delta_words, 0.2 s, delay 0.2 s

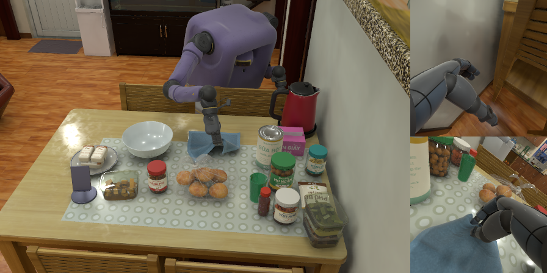R 53 948 1275, 18 98 4, -5 5 -100, 0, tips 16 30 106, 26 44 107, 7 44 107. L 416 1129 1837, -41 84 -35, -84 -20 50, 83, tips 17 11 104, 26 -92 107, 7 -92 107. Camera 1794, 0 59 81, 100 0 0

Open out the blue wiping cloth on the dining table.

R right 2 up 11 tipright 7t504530486i500481488m500489494 L right 0
